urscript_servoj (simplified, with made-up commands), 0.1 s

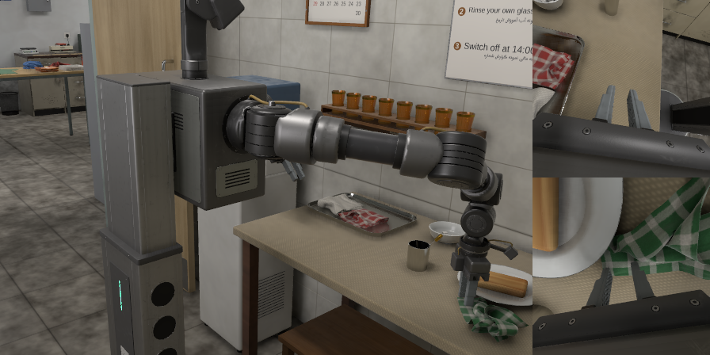R joints 87 60 -115 81 -62 3 153, 485 -534 21, 0 0 -100, -65 -76 0, 31. L joints 76 41 -81 113 -52 6 70, 477 74 179, -1 -71 -71, -100 1 0, 21. Torso joints 706. Base. Camera -636 -1086 689, 61 73 -31, 77 -64 2
right: servoj([1.5097, 1.0525, -2.0111, 1.4167, -1.0789, 0.0465, 2.6632])
right: rq_move(183)
left: servoj([1.3289, 0.7118, -1.4176, 1.9808, -0.8989, 0.0984, 1.2187])
left: rq_move(207)
set_torso([0.706])
set_base([0.000, 0.000, 0.0000])

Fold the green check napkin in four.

right: servoj([1.4984, 1.0588, -1.9912, 1.4214, -1.0872, 0.0380, 2.7479])
right: rq_move(184)
left: servoj([1.3289, 0.7120, -1.4176, 1.9817, -0.8986, 0.0975, 1.2189])
set_base([0.000, 0.000, 0.0003])
